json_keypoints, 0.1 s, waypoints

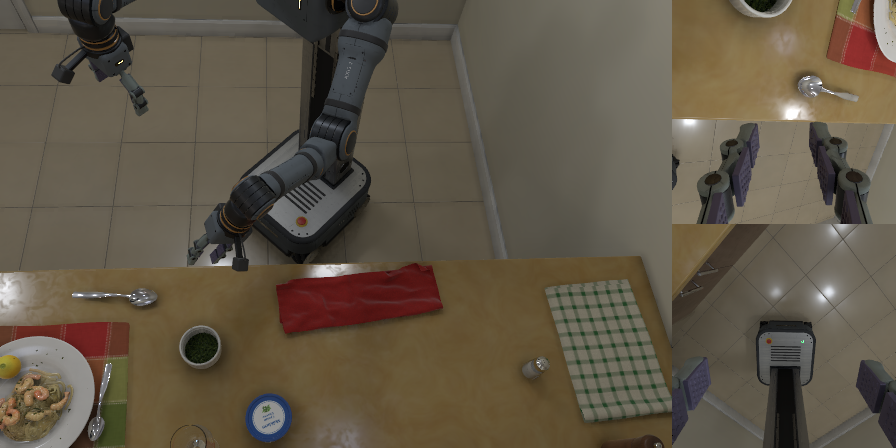R 607 27 406, 0 0 -100, 0 -100 0, 106. L 685 307 197, 42 -26 -87, 76 -42 49, 40. Camera 918 759 1295, -39 -24 -89, -66 75 8
{"right": {"points": [607.5, 27.4, 525.8, 607.1, 90.0, 405.6, 607.2, -35.9, 406.0]}, "left": {"points": [634.7, 337.9, 301.7, 707.9, 294.4, 211.9, 661.7, 319.8, 182.3]}}

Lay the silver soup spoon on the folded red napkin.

{"right": {"points": [607.3, 27.3, 525.7, 607.1, 90.1, 405.6, 607.2, -35.9, 405.8]}, "left": {"points": [643.2, 325.8, 307.4, 722.7, 284.4, 222.1, 674.2, 301.1, 190.2]}}
